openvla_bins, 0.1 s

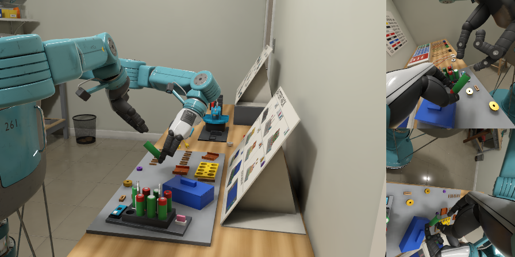R -130 -1 868, 62 76 20, -36 5 93, 15, tips 15 26 124, 16 67 125, 6 43 74. L -78 72 889, -49 83 27, 4 -29 96, 5, tips 15 -33 124, 15 -61 126, 7 -45 63. Camera 442, 2 -96 -28

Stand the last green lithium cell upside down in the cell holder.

128 128 128 128 128 128 40 128 128 128 128 128 128 128 128 128 128 128 128 128 126 129 0 129 129 129 128 126 129 128 128 128
